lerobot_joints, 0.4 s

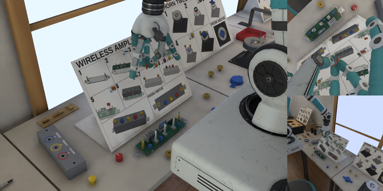R joints 11 8 126 8 47 -15, 458 -48 1051, 0 11 -99, 100 -3 0, 2, tips 0 -8 146, 89 -29 145, 6 7 147, -6 8 147, -98 -32 141. Torso joints 745. Base. Camera -80 549 1505, 55 -60 -58, -73 -68 0
{"j1.pos": 10.9, "j2.pos": 8.1, "j3.pos": 126.2, "j4.pos": 8.3, "j5.pos": 47.2, "j6.pos": -14.7, "grip.pos": 2, "thumb_x.pos": 0.0, "thumb_y.pos": -8.4, "thumb_z.pos": 145.8, "index_x.pos": 89.1, "index_y.pos": -28.7, "index_z.pos": 145.2, "middle_x.pos": 6.1, "middle_y.pos": 7.1, "middle_z.pos": 146.6, "ring_x.pos": -6.1, "ring_y.pos": 7.6, "ring_z.pos": 146.7, "little_x.pos": -98.0, "little_y.pos": -32.0, "little_z.pos": 141.3, "t1.pos": 744.7, "forward.pos": 0.0, "left.pos": 0.0, "turn_left.pos": 0.0}

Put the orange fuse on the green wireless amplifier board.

{"j1.pos": 18.1, "j2.pos": 13.2, "j3.pos": 132.0, "j4.pos": 9.8, "j5.pos": 37.2, "j6.pos": -24.1, "grip.pos": 0, "thumb_x.pos": 0.0, "thumb_y.pos": 5.3, "thumb_z.pos": 137.1, "index_x.pos": 88.7, "index_y.pos": -28.6, "index_z.pos": 145.3, "middle_x.pos": -1.2, "middle_y.pos": -4.7, "middle_z.pos": 138.6, "ring_x.pos": 1.3, "ring_y.pos": -2.0, "ring_z.pos": 139.4, "little_x.pos": -99.4, "little_y.pos": -32.5, "little_z.pos": 140.7, "t1.pos": 744.7, "forward.pos": 0.0, "left.pos": 0.0, "turn_left.pos": 0.0}
